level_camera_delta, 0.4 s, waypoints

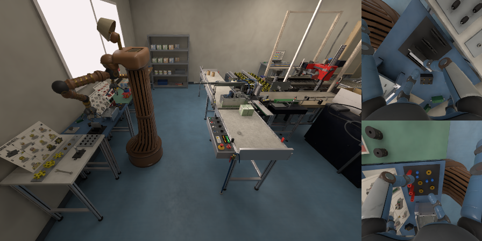R -1042 901 2022, 0 100 0, 67 0 -75, 60, tips 0 -40 178, 146 0 157, 0 40 179, -146 0 157. L -1066 951 1352, 0 100 -4, 0 -4 -100, 19, tips 0 19 179, 146 0 157, 0 -19 179, -145 0 159. Base. Camera 1101, 0 58 82, 100 0 0

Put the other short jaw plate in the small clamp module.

R500500500500500501501t500500500i500500500m500500499r500500500 L500512500500500500501t500500500i500500500m500499500r498500499 B500500500
